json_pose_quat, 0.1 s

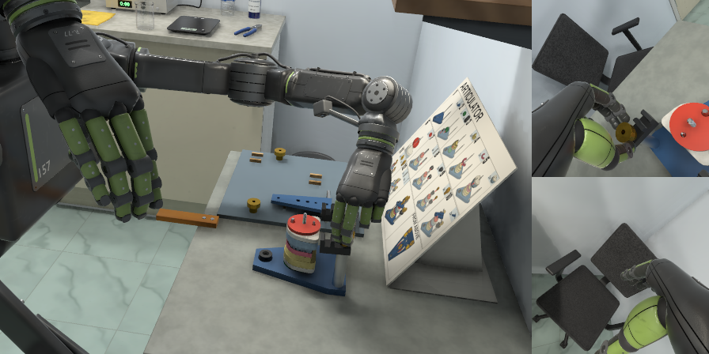R 357 -310 379, 0 0 -100, 86 -51 0, 96, tips 15 -12 123, 21 106 124, 4 106 125, -13 107 122, -28 104 102. L 581 42 125, 2 -2 -100, 16 99 -2, 23, tips 15 -27 124, 24 -66 125, 6 -64 125, -10 -42 56, -22 -42 51. Base. Camera 583 -726 645, -16 85 -49, 97 22 7
{"right": {"position": [0.357, -0.310, 0.379], "rotation": [0.000, 0.868, 0.497, 0.000], "gripper": 0.096, "thumb": [0.015, -0.012, 0.123], "index": [0.021, 0.106, 0.124], "middle": [0.004, 0.106, 0.125], "ring": [-0.013, 0.107, 0.122], "little": [-0.028, 0.104, 0.102]}, "left": {"position": [0.581, 0.042, 0.125], "rotation": [0.011, 0.080, 0.997, -0.009], "gripper": 0.023, "thumb": [0.015, -0.027, 0.124], "index": [0.024, -0.066, 0.125], "middle": [0.006, -0.064, 0.125], "ring": [-0.010, -0.042, 0.056], "little": [-0.022, -0.042, 0.051]}, "base": [0.000, 0.000, 0.000]}

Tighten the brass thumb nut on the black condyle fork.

{"left": {"position": [0.580, 0.042, 0.124], "rotation": [0.011, 0.060, 0.998, -0.008], "gripper": 0.029, "thumb": [0.015, -0.024, 0.124], "index": [0.024, -0.068, 0.125], "middle": [0.006, -0.068, 0.125], "little": [-0.022, -0.042, 0.050]}}
